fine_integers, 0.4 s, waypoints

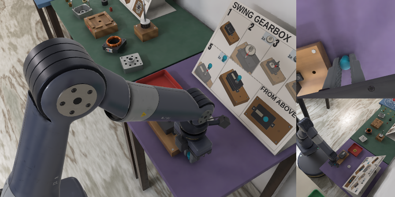R 494 102 842, 0 0 -100, 19 -98 0, 18. Camera 296 -266 1564, 15 65 -75, 95 -30 -7
49411,10179,84172,31257,3038,6,1763

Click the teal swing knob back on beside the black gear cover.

49337,11357,92792,31299,3149,13,31
